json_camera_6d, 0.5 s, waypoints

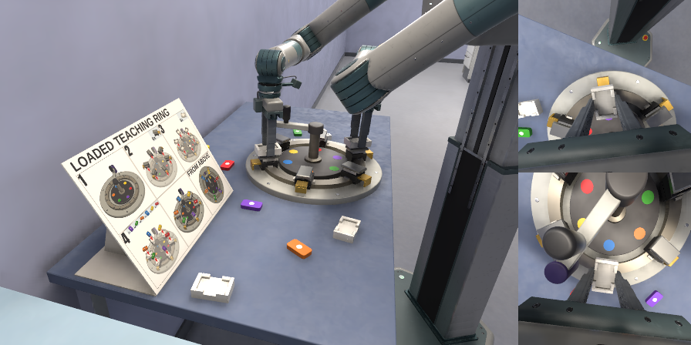R 28 -75 1140, -1 89 46, 23 45 -86, 47. L 321 -105 1200, -2 89 46, 22 45 -86, 47. Base. Camera 546, 1 -89 -46
{"right": {"position": [0.028, -0.075, 1.140], "rotation": [0.973, -0.096, 0.211, 0.231, 0.450, -0.862], "gripper": 0.047}, "left": {"position": [0.321, -0.105, 1.200], "rotation": [0.975, -0.086, 0.204, 0.221, 0.451, -0.865], "gripper": 0.047}, "base": [0.000, 0.000, 0.000]}

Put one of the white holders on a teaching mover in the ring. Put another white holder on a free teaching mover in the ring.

{"right": {"position": [0.029, -0.061, 1.144], "rotation": [0.974, -0.093, 0.208, 0.227, 0.453, -0.862], "gripper": 0.039}, "left": {"position": [0.321, -0.091, 1.205], "rotation": [0.973, -0.102, 0.205, 0.229, 0.449, -0.863], "gripper": 0.037}, "base": [0.000, 0.000, 0.000]}
